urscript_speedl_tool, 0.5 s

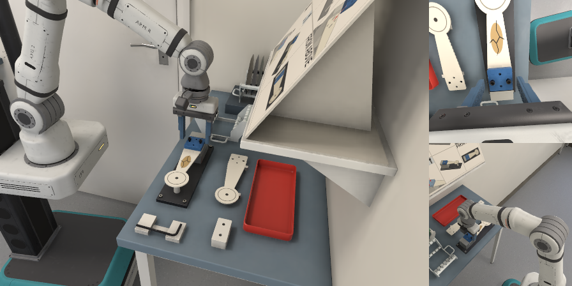R -34 470 703, -1 100 1, -97 -1 25, 62. Camera 553, 2 57 82, 100 -4 0

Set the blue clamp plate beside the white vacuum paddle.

speedl(in_tool([0.000, -0.001, 0.025, 0.00, 0.00, -0.01]), a=5)
rq_move(129)
